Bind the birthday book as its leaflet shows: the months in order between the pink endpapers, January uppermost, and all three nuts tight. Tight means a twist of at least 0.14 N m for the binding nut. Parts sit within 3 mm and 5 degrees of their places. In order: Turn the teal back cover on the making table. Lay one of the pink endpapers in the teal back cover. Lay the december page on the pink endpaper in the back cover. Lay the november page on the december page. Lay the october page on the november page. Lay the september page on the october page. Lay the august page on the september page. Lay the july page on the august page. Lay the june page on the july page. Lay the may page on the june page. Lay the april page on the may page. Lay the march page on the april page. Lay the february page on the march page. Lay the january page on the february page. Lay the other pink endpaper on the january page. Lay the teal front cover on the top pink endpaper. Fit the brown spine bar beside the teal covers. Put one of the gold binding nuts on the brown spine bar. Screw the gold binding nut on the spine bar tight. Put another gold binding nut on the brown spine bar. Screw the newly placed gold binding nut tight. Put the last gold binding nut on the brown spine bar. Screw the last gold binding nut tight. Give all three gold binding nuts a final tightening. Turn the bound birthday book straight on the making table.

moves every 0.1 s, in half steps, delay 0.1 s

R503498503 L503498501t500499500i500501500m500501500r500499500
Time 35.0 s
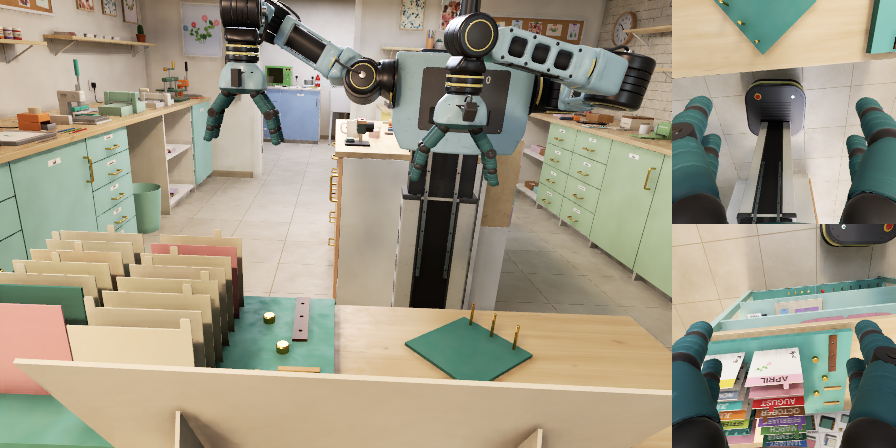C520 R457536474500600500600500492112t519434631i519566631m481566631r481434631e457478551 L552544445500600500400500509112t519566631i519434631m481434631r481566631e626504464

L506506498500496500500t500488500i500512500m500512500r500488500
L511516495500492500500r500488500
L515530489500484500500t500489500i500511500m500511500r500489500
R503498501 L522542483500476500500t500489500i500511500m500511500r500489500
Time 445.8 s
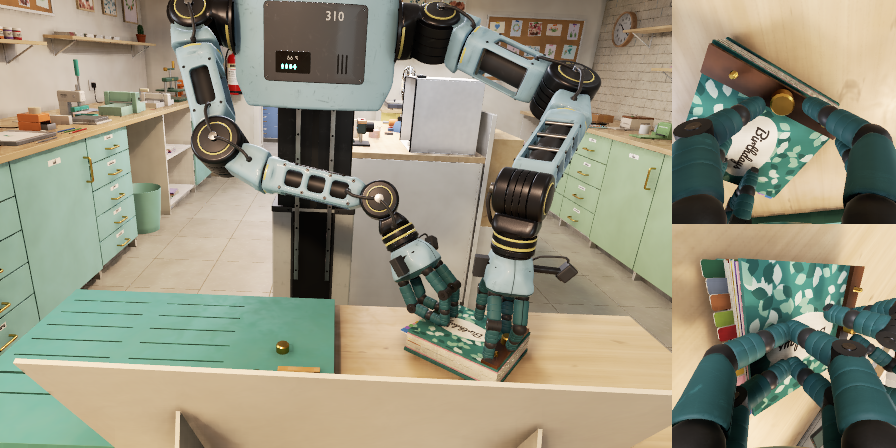C520 R550599420551577462562436454000t518499627i519507632m481508633r481500628e449540460 L566596402499600500493500400029t519522631i519477631m481444631r481556631e602510464

L505500482500370500500
L509500482499370498500
L512502484500368500500
L514500485500368500500
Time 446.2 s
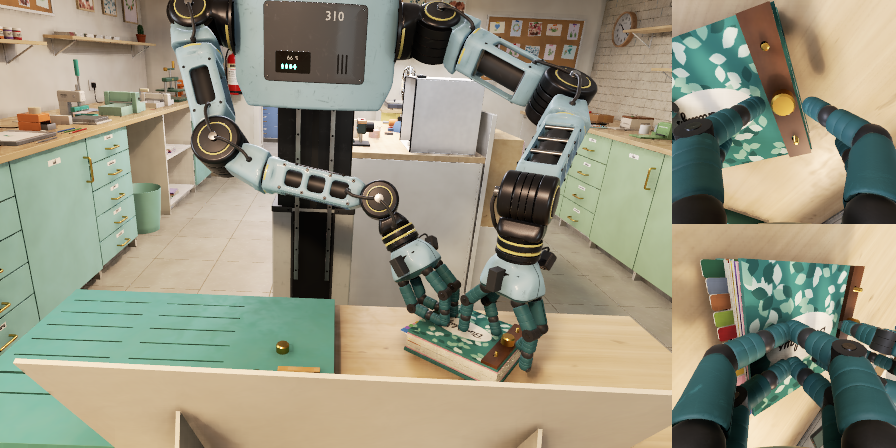C520 R550599420551577462562436454000t518499627i519507632m481508633r481500628e449540460 L567596399499600499555500417029t519522631i519477631m481444631r481556631e600512463

L518500490500368500500
L519498494500370500500e500502500
L520498498500370500500
L521498502500372500500
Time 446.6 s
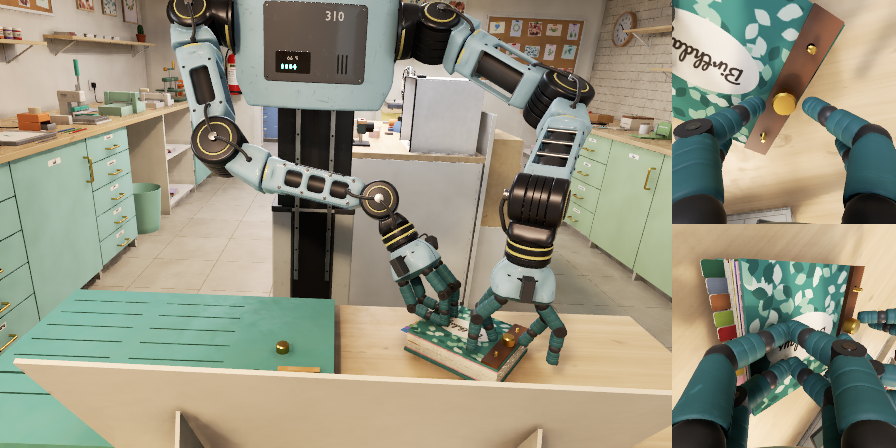C520 R550599420551577462562436454000t518499627i519507632m481508633r481500628e449540460 L571596397500600499599500486029t519522631i519477631m481444631r481556631e599514463

L518498505500382500500
L515498508500396500500
L511500509500416500500
L507500508500434500500
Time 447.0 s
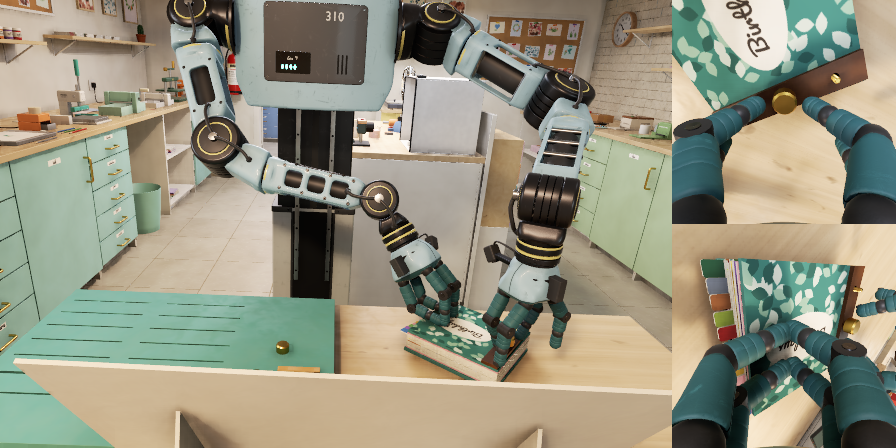C520 R550599420551577462562436454000t518499627i519507632m481508633r481500628e449540460 L574596398500600499586500550029t519522631i519477631m481444631r481556631e600514464

L504498505500458500500
hold
hold
hold
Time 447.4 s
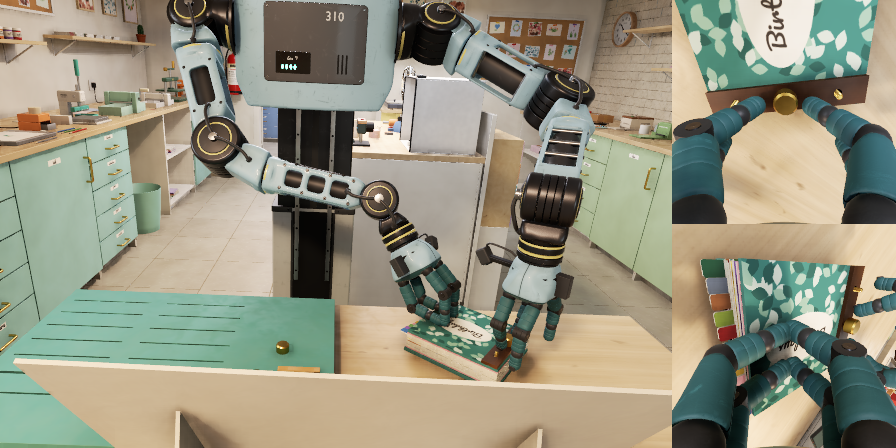C520 R550599420551577462562436454000t518499627i519507632m481508633r481500628e449540460 L575596399500600500572500569029t519522631i519477631m481444631r481556631e601514465

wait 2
Lt500497500i500503500
Lt500493500i500507500
Li500507500
hold
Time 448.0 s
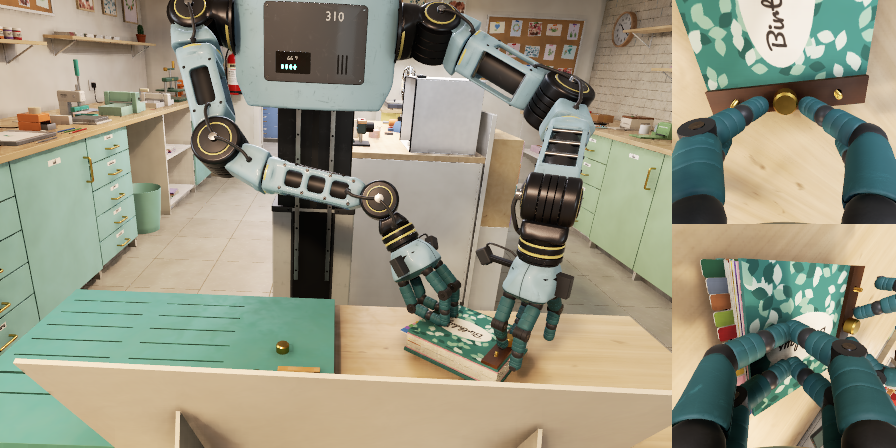C520 R550599420551577462562436454000t518499627i519507632m481508633r481500628e449540460 L575596399500600500572500569021t519518631i519481631m481444631r481556631e601514465

Lt499496500
L498500501t499495500i500503499
Lt499494500i500504499
Li500505499
Li500507498
Lt501496498i500508498
Lt501496496i500509497
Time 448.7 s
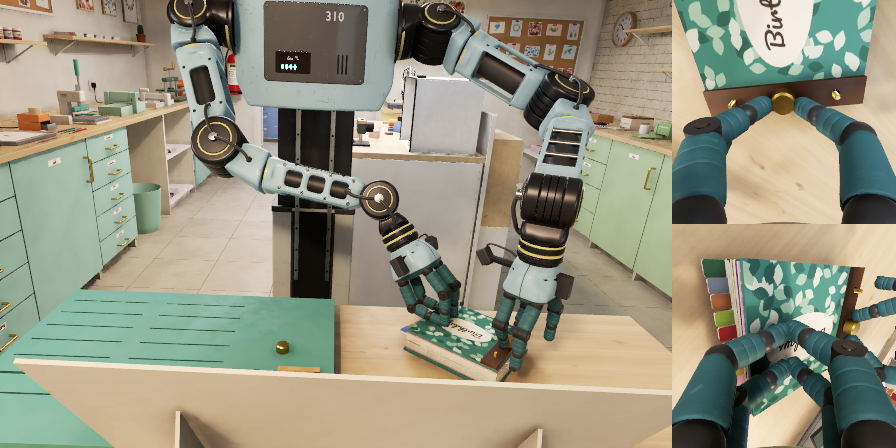C520 R550599420551577462562436454000t518499627i519507632m481508633r481500628e449540460 L575596399500600500572500569015t518515632i519484632m481444631r481556631e601514465

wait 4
L496498501499514498500
L496496499499530498500
L491496497500550500500
L488496495500564500500
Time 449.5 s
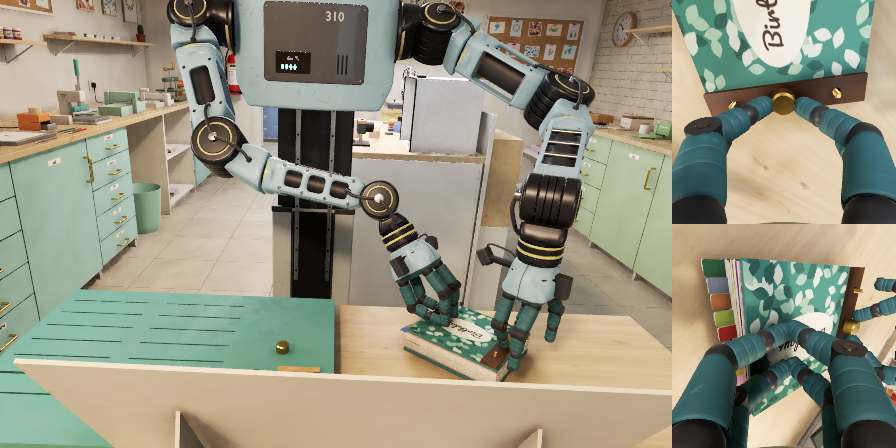C520 R550599420551577462562436454000t518499627i519507632m481508633r481500628e449540460 L575596398501600499576500565015t519515630i519484631m481444631r481556631e600514465

L484498497500582500500
L482498497500596500500
L481498500500604500500
L480498504500608500500
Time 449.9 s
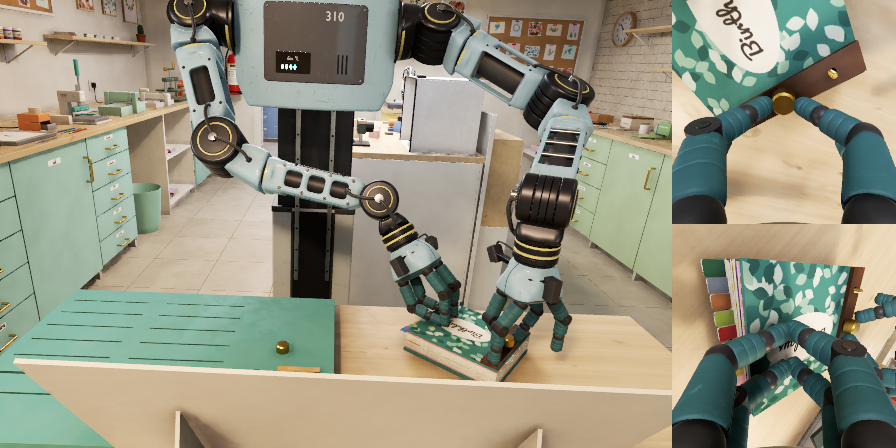C520 R550599420551577462562436454000t518499627i519507632m481508633r481500628e449540460 L573596397500600499596500527015t519515630i519484631m481444631r481556631e600514464

L481498506500610500500
L482498508500610500500
L482498510500608500500
L485498511500608500500e502488493
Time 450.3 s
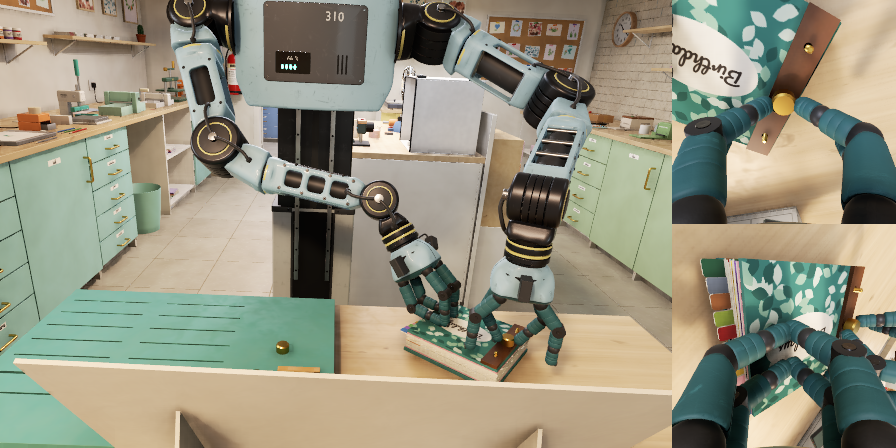C520 R550599420551577462562436454000t518499627i519507632m481508633r481500628e449540460 L570596397500600499594500465015t519515630i519484631m481444631r481556631e599514463

L486498515500608500500
L488498516500610500500
L489498518500610500500
L493498519499610498500
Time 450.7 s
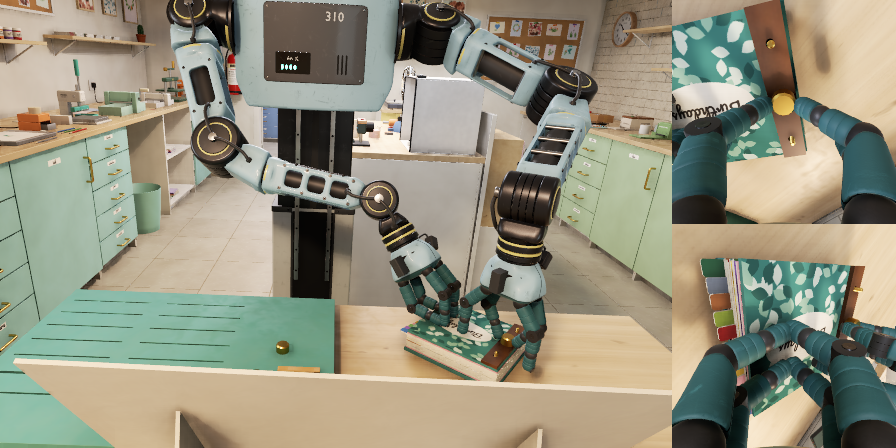C520 R550599420551577462562436454000t518499627i519507632m481508633r481500628e449540460 L567596399499600499562500422015t519515630i519484631m481444631r481556631e600512462

L496498520499610498500
L498498520500610500500
L502498520500608500500
L504498520500608500500
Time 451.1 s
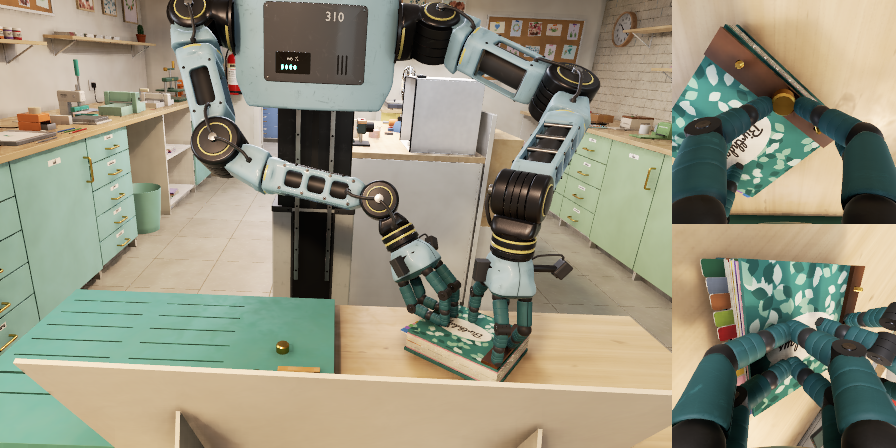C520 R550599420551577462562436454000t518499627i519507632m481508633r481500628e449540460 L566596402499600499496499400015t519515630i519484631m481444631r481556631e601510463

L508498518500608500500
L509498516500610500500
L511498515500610500500
L514498512500610500500
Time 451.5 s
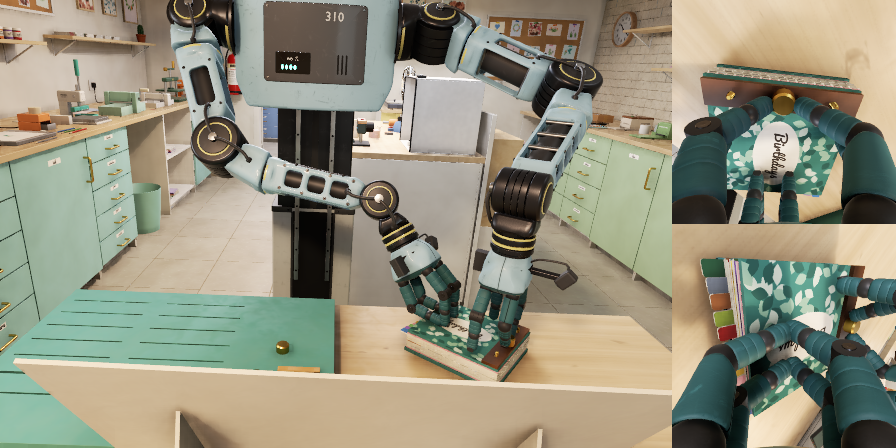C520 R550599420551577462562436454000t518499627i519507632m481508633r481500628e449540460 L567596405499600500438499421015t519515630i519484631m481444631r481556631e603509465

L516500510500610500500
L516500505500610500500e504486501
L518498503500610500500
L517498501499608498500
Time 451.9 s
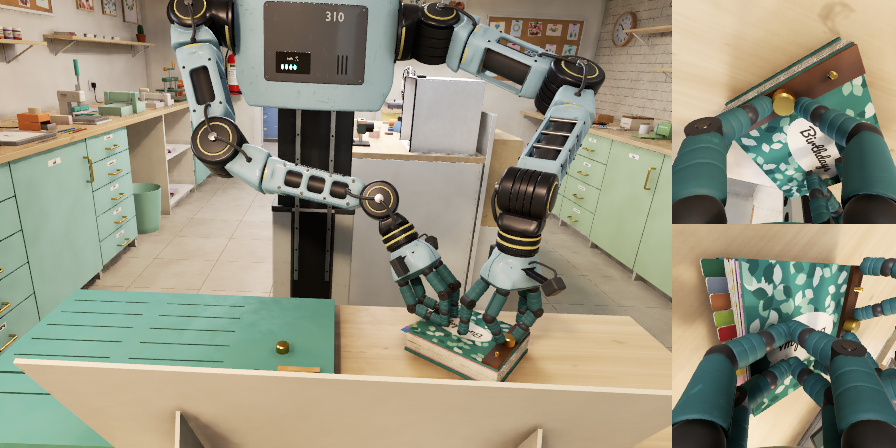C520 R550599420551577462562436454000t518499627i519507632m481508633r481500628e449540460 L570596407499600501404499473015t519515630i519484631m481444631r481556631e604507466

L516498499499608498500t500500502i500501500
L517498495500608500500t499500503i500502499
L517498493500610500500t499499503
L514498491500610500500t499497501i500504498
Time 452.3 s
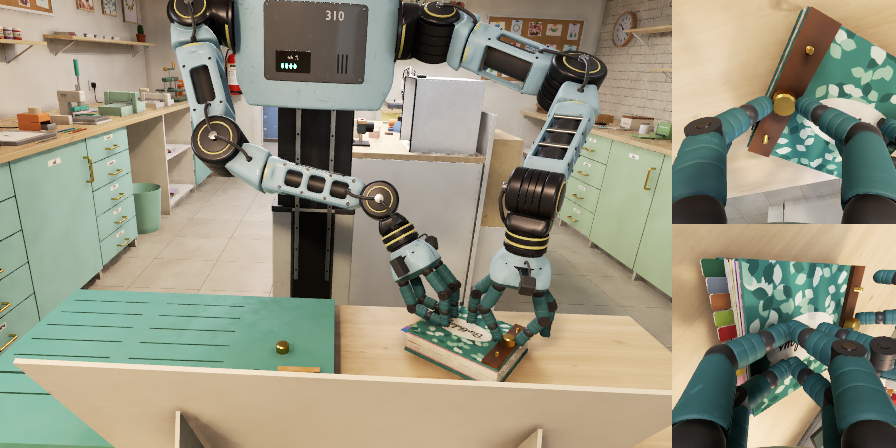C520 R550599420551577462562436454000t518499627i519507632m481508633r481500628e449540460 L573596407500600501406500534017t519517632i519483632m481444631r481556631e605505466

L511498488500610500500t499496499i500504498
L510498486500610500500t500495496i500505498
L506498486500610500500
L503498484500608500500
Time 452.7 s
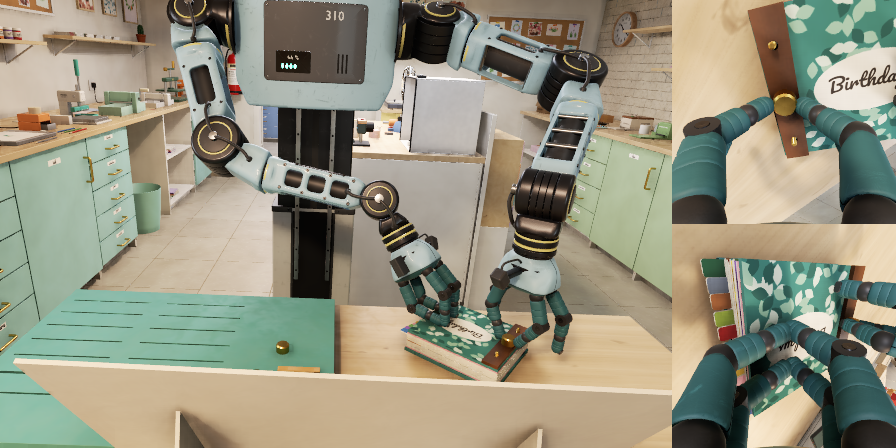C520 R550599420551577462562436454000t518499627i519507632m481508633r481500628e449540460 L575596405500600501445499583016t518516633i519484631m481444631r481556631e605505465

L502496485500598500500
L498496486500586500500
L496498489498570501500
L497498490498556501500
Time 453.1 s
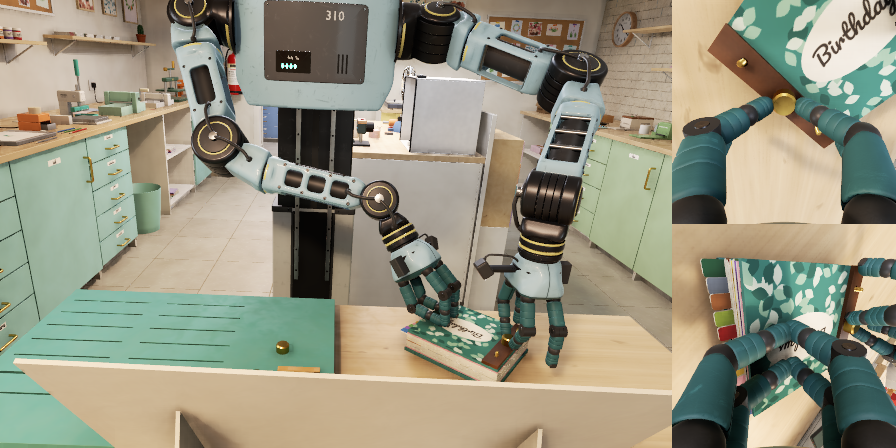C520 R550599420551577462562436454000t518499627i519507632m481508633r481500628e449540460 L576596402501600501499499600016t518516631i519484631m481444631r481556631e603505464

L498498494500534500500
Lt501499500i500501501
L498498501500506500500t501498500
Lt501497500i500502501
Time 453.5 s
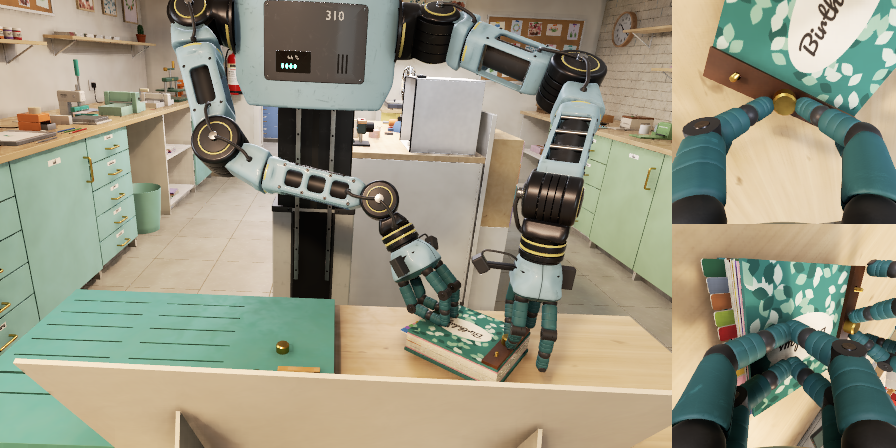C520 R550599420551577462562436454000t518500627i519507632m481508633r481500628e449540460 L576596401501600501524499597016t518516631i519484631m481444631r481556631e603505463

Lt501495499i500504500
Lt500494498i500505499
Lt499494498i500505498
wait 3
Lt500513499i500493500
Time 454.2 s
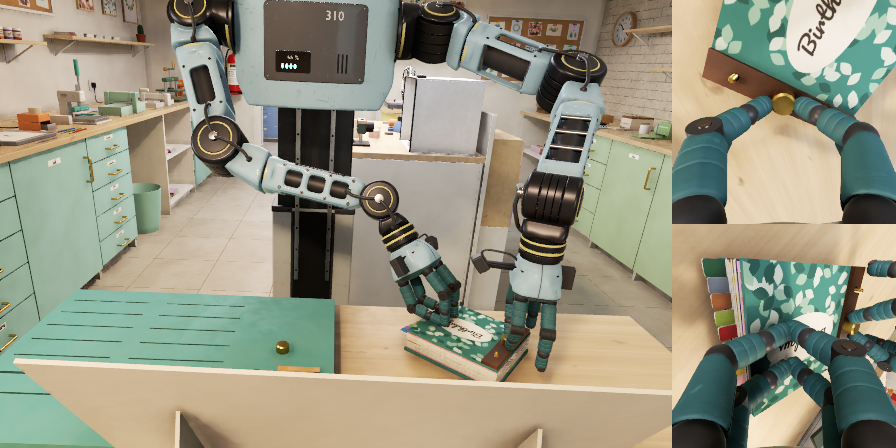C520 R550599420551577462562436454000t518500627i519507632m481508633r481500628e449540460 L576596401500600500525500597016t518515631i519483632m481444631r481556631e603505463

Lt500511499i500492500
Lt500511498i500492500
Lt500504500i500497500
Lt500499501i500500499
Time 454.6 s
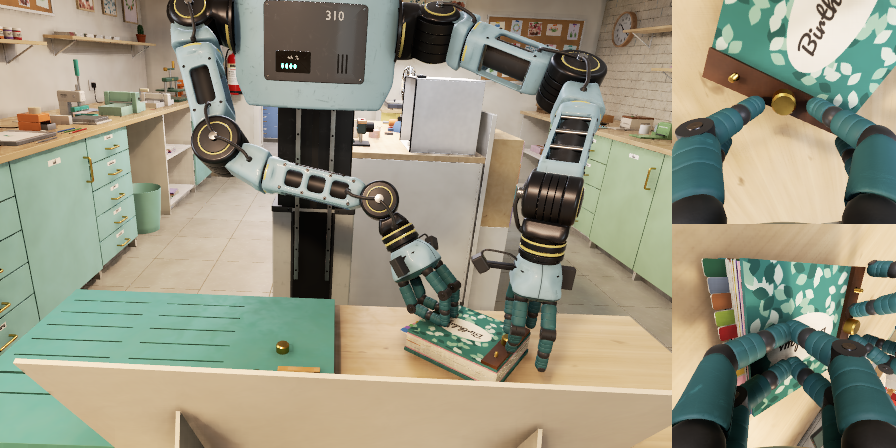C520 R550599420551577462562436454000t518500627i519507632m481508633r481500628e449540460 L576596401500600500525500597033t518526630i519477632m481444631r481556631e603505463

Lt500496501i500502499
hold
hold
hold
L499498504500482500500
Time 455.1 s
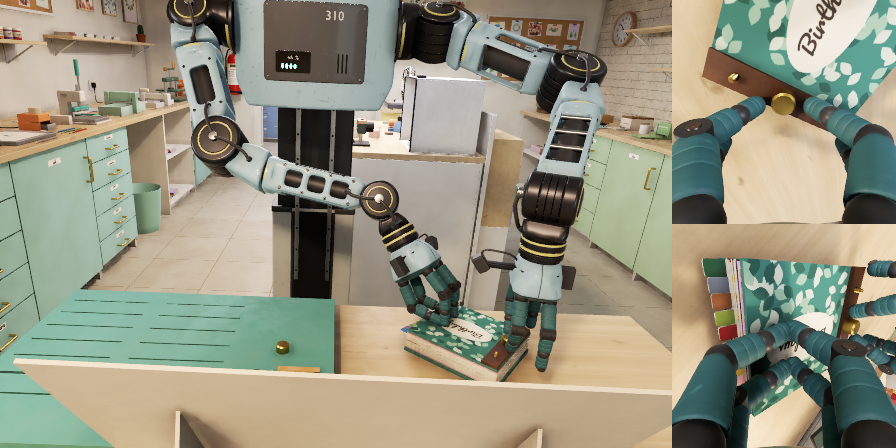C520 R550599420551577462562436454000t518500627i519507632m481508633r481500628e449540460 L576596401500600500525500597030t518523631i519477631m481444631r481556631e603505463

L499498509500464500500e502494499
L499498511500440500500
L498498513499422498500
L495498516499402498500
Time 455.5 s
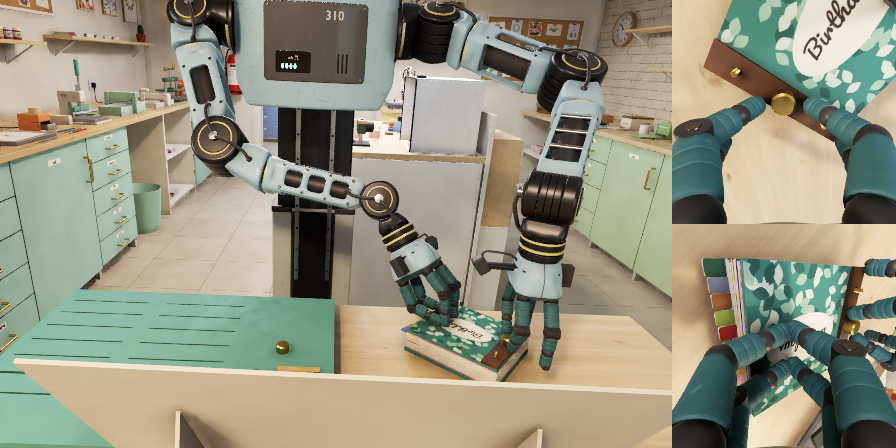C520 R550599420551577462562436454000t518500627i519507632m481508633r481500628e449540460 L576596402500600500508500600030t518523631i519477631m481444631r481556631e603505463

L491498519500386500500
L489498520500376500500
L487498519500370500500
L484498515500370500500
